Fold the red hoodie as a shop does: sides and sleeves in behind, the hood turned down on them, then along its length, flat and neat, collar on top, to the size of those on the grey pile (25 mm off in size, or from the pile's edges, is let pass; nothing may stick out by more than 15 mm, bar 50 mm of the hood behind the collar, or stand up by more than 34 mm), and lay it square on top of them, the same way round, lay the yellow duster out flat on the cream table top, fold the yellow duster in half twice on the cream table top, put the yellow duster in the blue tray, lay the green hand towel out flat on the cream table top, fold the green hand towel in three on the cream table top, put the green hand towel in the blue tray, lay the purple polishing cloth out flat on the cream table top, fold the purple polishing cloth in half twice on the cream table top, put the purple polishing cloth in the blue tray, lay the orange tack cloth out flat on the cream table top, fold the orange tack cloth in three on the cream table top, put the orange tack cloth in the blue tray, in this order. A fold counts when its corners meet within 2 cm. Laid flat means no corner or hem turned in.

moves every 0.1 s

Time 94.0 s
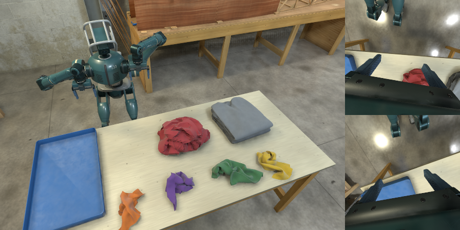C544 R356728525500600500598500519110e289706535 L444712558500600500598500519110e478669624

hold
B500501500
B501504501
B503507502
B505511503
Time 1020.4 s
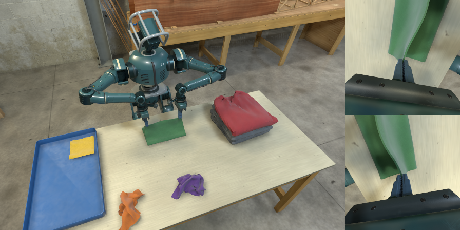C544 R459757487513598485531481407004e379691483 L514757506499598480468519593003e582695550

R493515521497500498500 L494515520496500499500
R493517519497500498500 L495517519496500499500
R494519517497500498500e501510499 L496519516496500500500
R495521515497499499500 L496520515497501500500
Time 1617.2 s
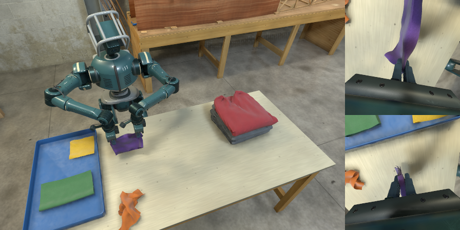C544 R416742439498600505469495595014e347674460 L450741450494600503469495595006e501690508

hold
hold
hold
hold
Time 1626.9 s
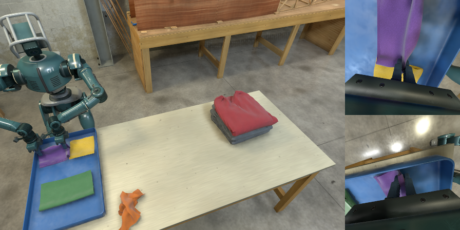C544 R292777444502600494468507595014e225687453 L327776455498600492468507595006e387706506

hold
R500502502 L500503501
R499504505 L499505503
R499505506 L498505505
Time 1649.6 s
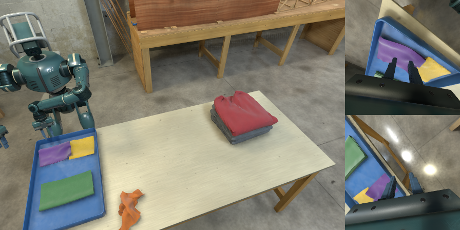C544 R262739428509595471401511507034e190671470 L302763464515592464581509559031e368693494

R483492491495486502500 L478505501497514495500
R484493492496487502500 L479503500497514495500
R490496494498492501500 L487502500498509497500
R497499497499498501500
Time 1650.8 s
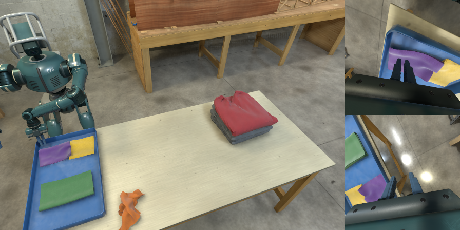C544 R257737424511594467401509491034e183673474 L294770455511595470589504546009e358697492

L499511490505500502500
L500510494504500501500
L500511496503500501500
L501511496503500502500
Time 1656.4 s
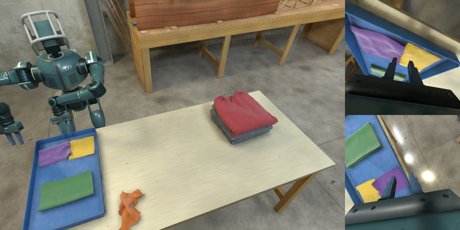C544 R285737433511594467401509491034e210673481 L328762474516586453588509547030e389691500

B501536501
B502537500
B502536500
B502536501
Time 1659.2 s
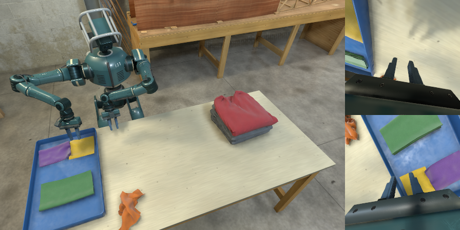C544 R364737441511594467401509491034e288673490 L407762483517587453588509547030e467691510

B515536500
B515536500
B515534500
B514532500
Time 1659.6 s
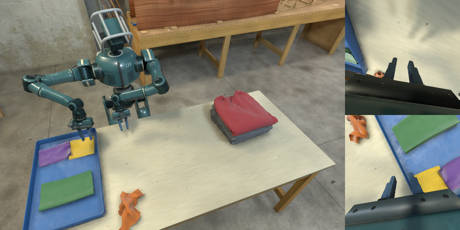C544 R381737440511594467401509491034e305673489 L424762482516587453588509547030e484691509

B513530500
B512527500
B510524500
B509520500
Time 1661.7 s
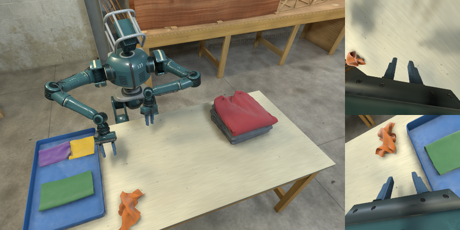C544 R415748418519582445402509480049e340677476 L465754487499592461566530569030e538691528

R519511475490497499500 L528490507503491511510
R519512474491497499500e521509489 L534493510505491511500
R520512475492497499500 L539496513508492511500
R521512475492498500500 L542496514509492511500
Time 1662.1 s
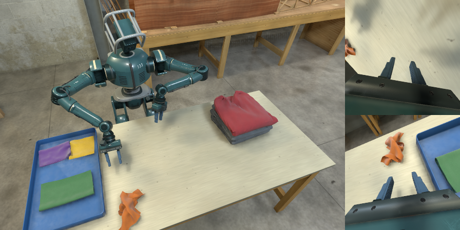C544 R424753407522574436404507474049e349682471 L480750492488594468550534580040e552692547

R521512475492498500500 L542495513509491511500e521500551
R521512475492498499500 L542495514509491511500
R521513475492498499500 L542496515509491510500
R521514475492498500500 L541496515509491511500
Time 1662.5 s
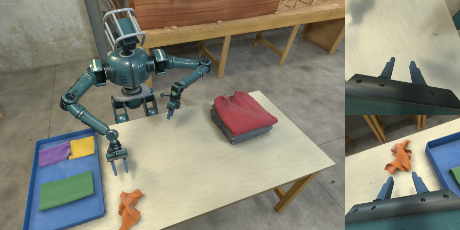C544 R433759396525566429405504470049e361689467 L499748498475594478533530590040e559692570

R520513474492498500500 L542495513508491511500
R519514475492498500500 L542496513508491511500
R517513477492498500500e527519499 L538496513509492510500
R510507486 L523497508506496506500e500500512
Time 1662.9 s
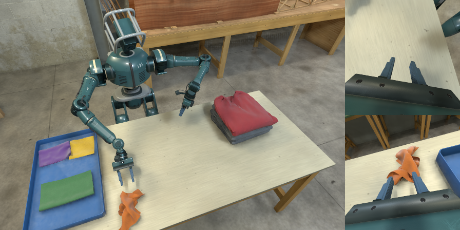C544 R441764387527558423405501467049e373698466 L515746504463591484517524596040e560694585

R503501495 L507499502
L500500500
hold
hold
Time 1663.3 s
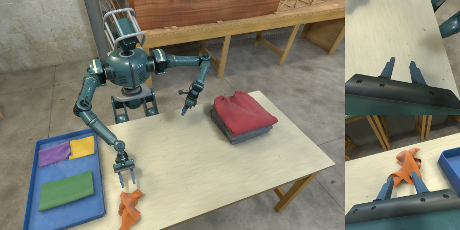C544 R443765384527556422406500467049e375699466 L519746505460591486514521597040e560693586

hold
hold
R499499499
hold
hold
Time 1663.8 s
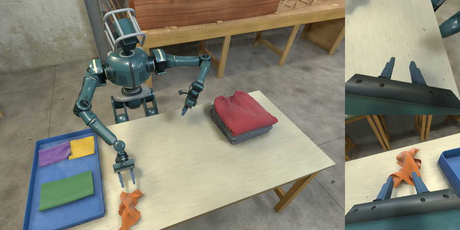C544 R443765384527556422406500467049e375699466 L519746505460591486515521597040e560693585

hold
R500508493500500500495
R500515487
R500519485
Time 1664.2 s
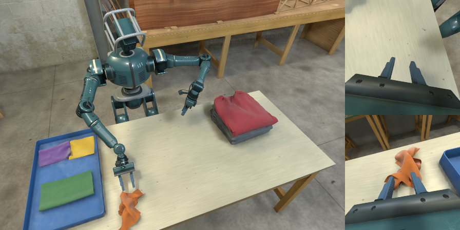C544 R443769380527556422406500467044e378702467 L519746505460591486515521597040e560693585

R500517485499500500500
R500511491
hold
hold
hold
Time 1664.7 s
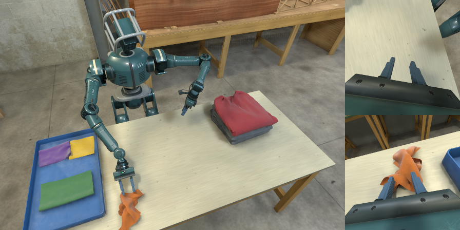C544 R443773377527555421406500467044e382707468 L519746505460591486515521597040e560693585

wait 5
R500502500
R500504500
R501506500
R501505499
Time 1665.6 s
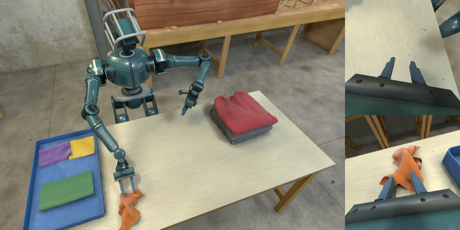C544 R443775377527556421406500467044e383708468 L519746505460591486515521597040e560693585

R501505499
R500505499
R500506500
R501506500
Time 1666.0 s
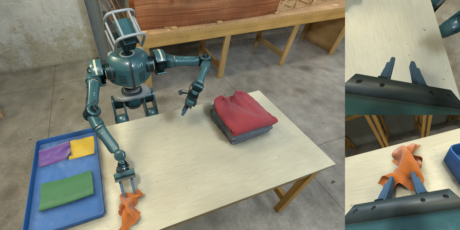C544 R443777377527556421406500467044e385710469 L519746505460591486515521597040e560693585

R501505499500499499500
R501505499
R500505500
R500505500
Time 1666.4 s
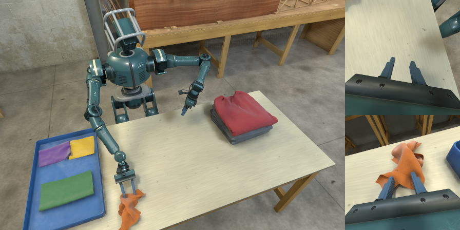C544 R443779376528555422406500466044e386712470 L519746505460591486515521597040e560693585

R500505499
R501506499
R501506500
R500507500
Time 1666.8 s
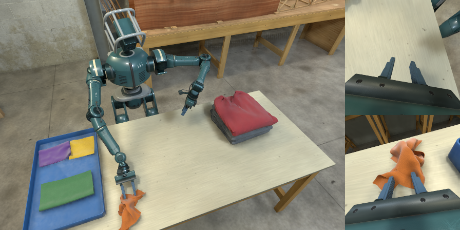C544 R444782376529555422406500466044e388715470 L519746505460591486515521597040e560693585

R500506500
R499500500
hold
hold
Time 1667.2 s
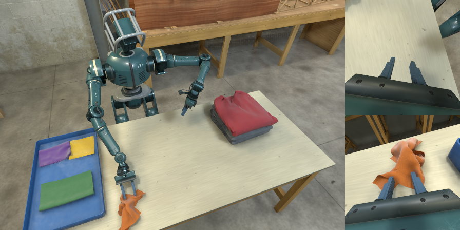C544 R444782376529555422406501466045e388715471 L519746505460591486515521597040e560693585

hold
hold
R500501500
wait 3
R499501501
R499502501
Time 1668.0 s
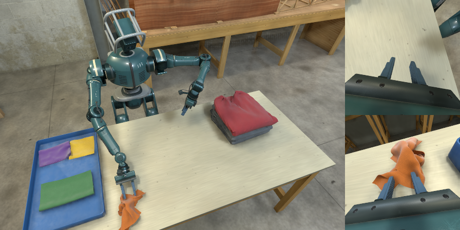C544 R444782376529555422406501466044e387715470 L519746505460591486515521597040e560693585

R500501502
R501501504501500501500
R501501508
R501502512
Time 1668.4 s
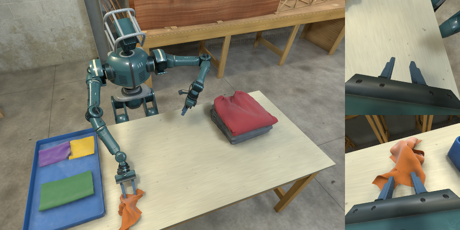C544 R444782377528556422406500466044e386714470 L519746505460591486515521597040e560693585

R501501515
R502501518
R502501522
R503501525
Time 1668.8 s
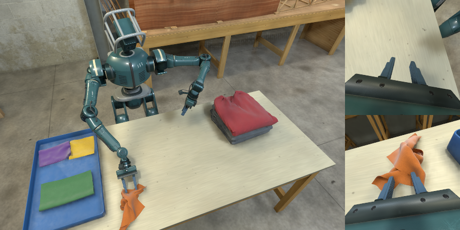C544 R444782386528556422406500466044e378712469 L519746505460591486515521597040e560693585

R503501527
R504501530
R504501532
R504501534
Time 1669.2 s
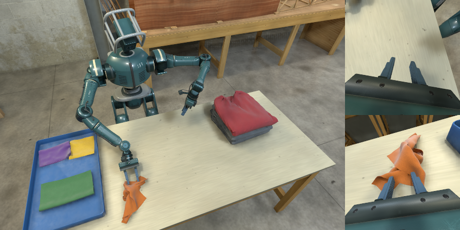C544 R445782399528556422406500466044e373711468 L519746505460591486515521597040e560693585

R504501536
R503501537
R502501537
R503501537
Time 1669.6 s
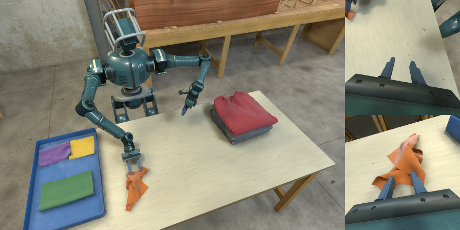C544 R447782413528555422406500466044e380697466 L519746505460591486514521597040e560693585

R504501538
R504501539
R503501538
R504501537
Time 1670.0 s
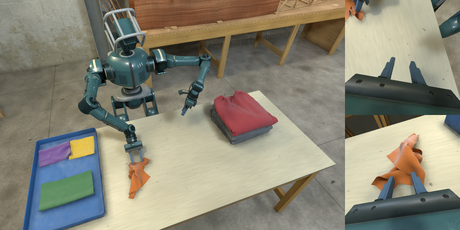C544 R448782432528556422406500466044e385693467 L519746505460591486515521597040e560693585

R504501535
R504501534
R504501532
R503501529
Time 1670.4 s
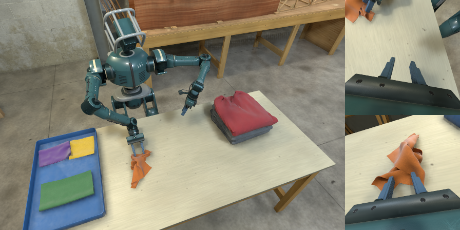C544 R449782447528556422406500466044e388696467 L519746505460591486515521597040e560693585

R503501527
R503501525
R503501522
R503501519
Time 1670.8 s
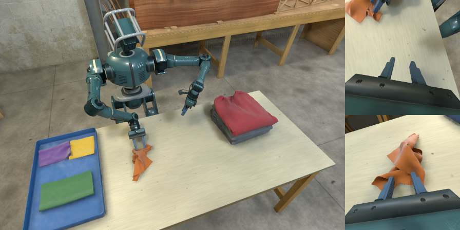C544 R450782457528556422406500466044e391699468 L519746505460591486515521597040e560693585

R502501515
R502501511
R502501507
R501501505
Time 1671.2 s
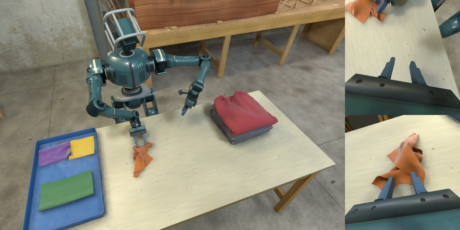C544 R450782462528556422406500466044e393701469 L519746505460591486515521597040e560693585

hold
hold
Re506495501
hold
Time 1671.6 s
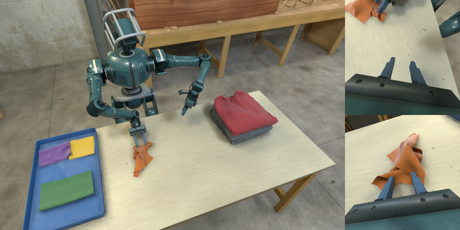C544 R450782463528556422406500466044e394700469 L519746505460591486515521597040e560693585

R500496501
R499489502
R499484502
R499483502500500500495
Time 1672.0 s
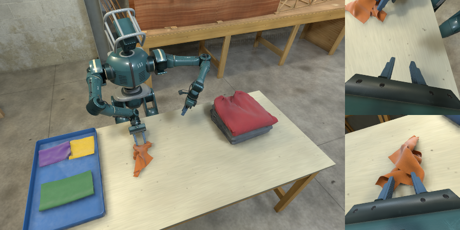C544 R450778464528556422406500466044e393697469 L519746505460591486515521597040e560693585

R493481504504500501500
R483480507510500503500e478472496
R478477510513500505500
R478476511514500505500
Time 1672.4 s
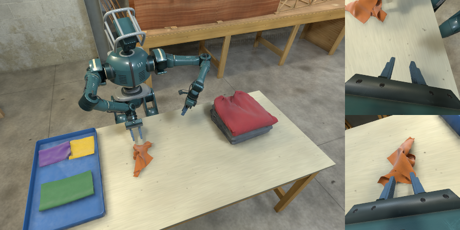C544 R444769467526566430406500466039e385686467 L519746505460591486515521597040e560692585

R478477511514501505500
R478477511514501505500e467468506
R477477511514500505500
R478477510514500505500
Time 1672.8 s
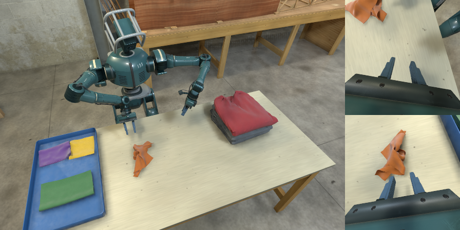C544 R435759471520580443406500467039e369672469 L519746505460591486515521597040e560693585

R485484507510500503500
hold
hold
hold
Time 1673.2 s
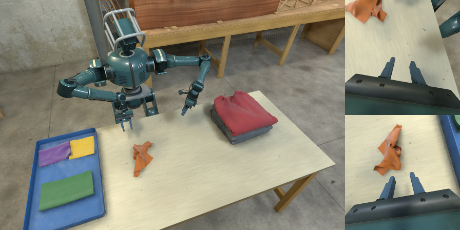C544 R430754474517587453406501466039e362668471 L519746505460591486514521597040e560693585

R496498497501496502500 L489503488503494498500
R492497493502492503500 L479505475506488496500
R491497491502490503500 L476507470506485495500
R491496491502490503500e474505505 L478507470506485495500
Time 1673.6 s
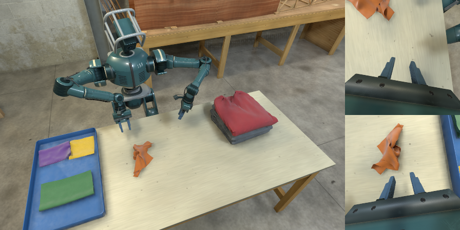C544 R427753471519588457410498457039e356666473 L512748496467593487501514599040e559693573

R492496492502490503500e472512504 L479507472506486496500
R492497493502491503500e475511505 L479507472506486495500
R491497493502491503500 L479507471506485495500
R491497493502490503500 L479506470506485495500
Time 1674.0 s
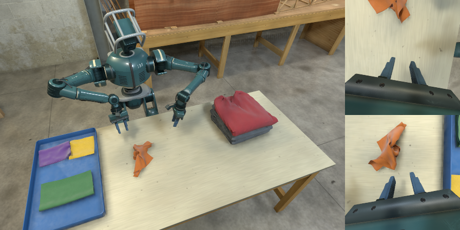C544 R423751468520590462417496444039e345670475 L503751483476597491479504598040e554693553

R491497492502490503500e482504507 L479506471506485495500e479494458
R491497492502490503500e481509506 L479507473506486496500
R490497492502490503500 L478507472506486496500
R490498493502491503500 L478508473506486496500
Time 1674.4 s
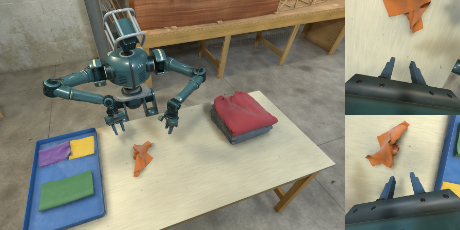C544 R419750465522592469427494432039e337672478 L493754470484599496458497591040e544691535

R491497493502491503500 L478512473504486496500
R490497493502490503500 L479516473502487496500
R490497492502490503500 L480517474501488497500
R491498492502490503500 L479517474501488498500
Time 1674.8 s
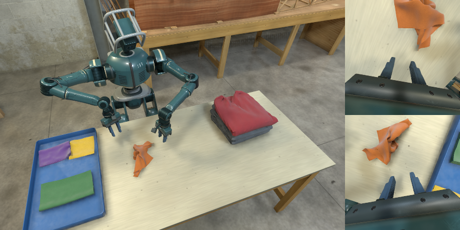C544 R415749462522594474437493423039e332673481 L485759460489599499442495582040e531693521

R491497492502490503500 L478518474501487497500
R490497493502490503500 L479518476501488497500
R490496493502491503500 L479518477502488497500
R491497493502491503500 L479517476502488497500
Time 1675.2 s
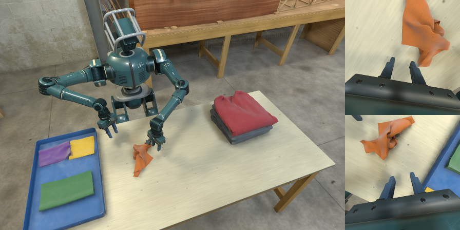C544 R411747458520596481451493413039e329673484 L475768447494600501426495567040e514699511

R494498495 L479517474501488497500
L481516476501488498500
R500500500500500501500 L489509486500493499500
L497503496
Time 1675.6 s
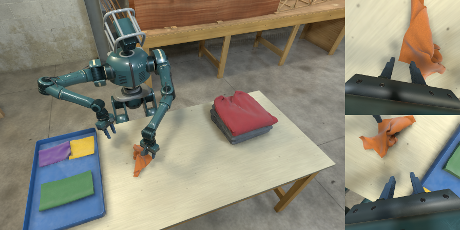C544 R409747457520597483456493411039e328673484 L467775438497600503416496554040e494704506

R501500500500500500500 L501500499
L500500499500500500500
hold
L500500500
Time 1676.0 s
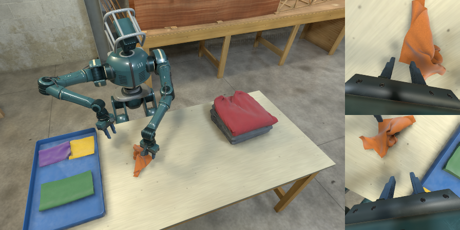C544 R409747457520597483456493411039e329673484 L467775438497600502416496554040e494704506

L501501501
L502506500
L503513499
L503515500500500499500
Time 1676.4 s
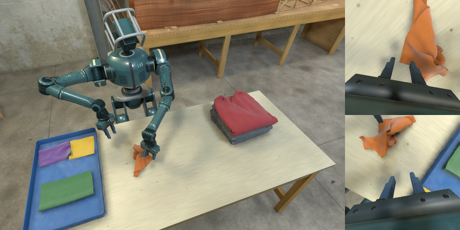C544 R409747457520597483456493411039e329673484 L468777437497600502416496554040e493706506

L503514500
L502511499
L501509500
L500508500
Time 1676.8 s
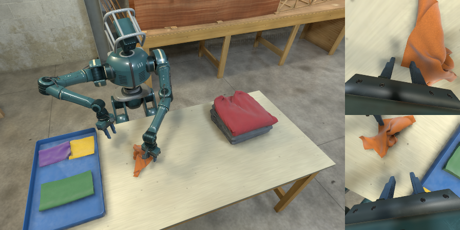C544 R409747457520597483456493411039e329673484 L469782437498600502416497554040e491709506

L499507500
hold
L500501500
hold
hold
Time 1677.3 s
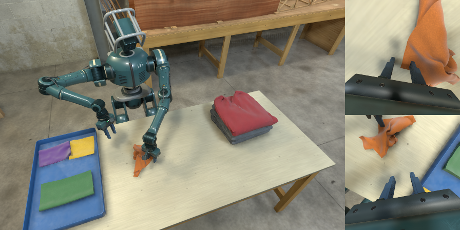C544 R409747457520597483456493411039e329673484 L469784437498600502416497554040e490710506

L500501500
L500502500
L500503500
L500504501
hold
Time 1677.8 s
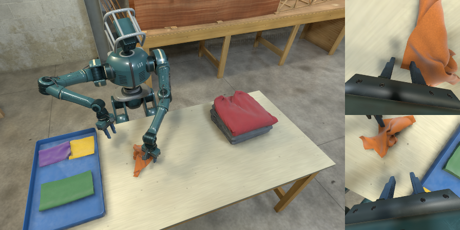C544 R409747457520597483456493411039e329673484 L469785437498600502416497554040e490710506

hold
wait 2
R500500500
L500503500
hold
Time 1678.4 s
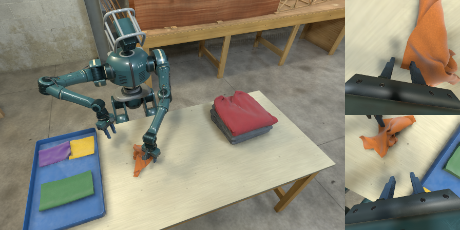C544 R409747457520597483456493411039e329673484 L469785437498600502416497554040e490710506

hold
L500504501500500500496
L499504501
L499503501500500500496
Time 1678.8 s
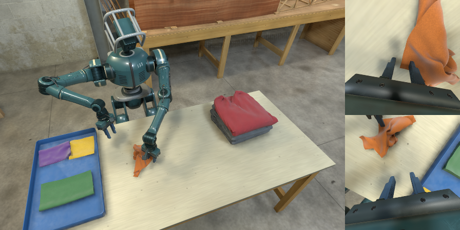C544 R409747457520597483456493411039e329673484 L468785438497600502416497554033e490710506

L498503502
L499504502500500500496
L498504502
L499503501500500500497
